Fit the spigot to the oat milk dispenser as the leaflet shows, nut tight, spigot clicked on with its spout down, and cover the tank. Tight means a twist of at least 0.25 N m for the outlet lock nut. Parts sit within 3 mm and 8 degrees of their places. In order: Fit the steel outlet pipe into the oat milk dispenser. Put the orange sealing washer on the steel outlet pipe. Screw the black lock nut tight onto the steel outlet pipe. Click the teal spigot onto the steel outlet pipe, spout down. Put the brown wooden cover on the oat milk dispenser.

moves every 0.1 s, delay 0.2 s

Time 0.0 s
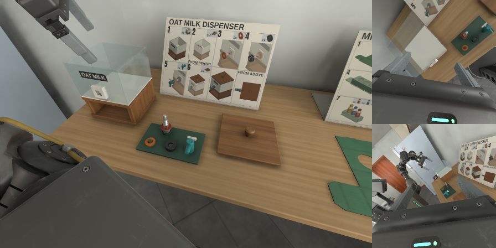C545 R585510296413507548547537580110e644555221 L443533351522590538530530410110e381489285

hold
R500499500 L500499500
R500495500e500495500 L500495500e500495500
R500490500e500490500 L500490500e500489500
R500484499e500484500 L500484500e500484500
R500480499e500480500 L500480499e500481500
R500475500e500476500 L500475500e501477499
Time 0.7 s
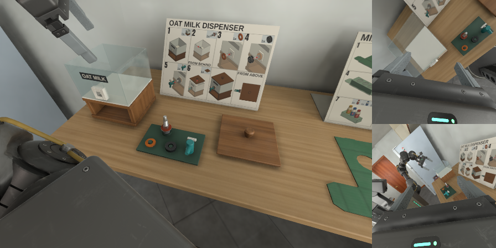C545 R585510296413507548547537580110e644554221 L443533351522590537530530410110e381488285

R500472500e500473501 L500472500e502474498
R500474500e500474501 L500473500e502475499
R500476500e500477500 L500476499e500477499
R500478500e500478500 L500479500e499479500
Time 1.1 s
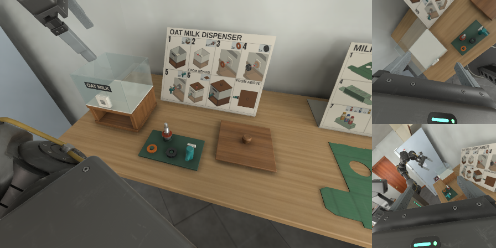C545 R585509296413507548547537580110e644553221 L443531351522590538530530410110e382488285

R500477500e500478500 L500478500e500478500
R500479500e500479500 L500479500e500479500
R500480500e500480500 L500480500e500479500
R500479500e500479500 L500479500e500479500
